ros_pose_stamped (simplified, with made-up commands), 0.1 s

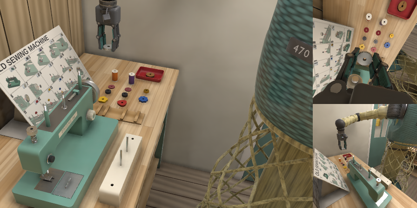R 307 -707 247, 0 -1 -100, -77 64 0, 40. Base. Camera 634 264 694, -41 -70 -58, -89 45 9
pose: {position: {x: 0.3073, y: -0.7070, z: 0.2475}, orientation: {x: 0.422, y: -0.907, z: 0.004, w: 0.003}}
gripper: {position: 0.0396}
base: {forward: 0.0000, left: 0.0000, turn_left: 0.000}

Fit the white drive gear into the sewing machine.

pose: {position: {x: 0.3189, y: -0.6913, z: 0.2543}, orientation: {x: 0.422, y: -0.907, z: 0.002, w: 0.002}}
gripper: {position: 0.0318}
base: {forward: 0.0000, left: -0.0002, turn_left: -0.001}
